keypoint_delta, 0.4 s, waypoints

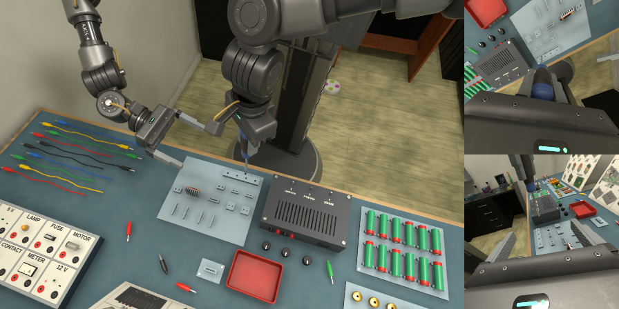R -114 555 371, 89 26 -39, -40 0 -92, 110. L 26 480 324, 0 100 1, -49 -1 87, 29. Base. Camera 719, -1 85 53, 100 2 0

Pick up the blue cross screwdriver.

R500500500 L513494502519500475480500521 B500500500
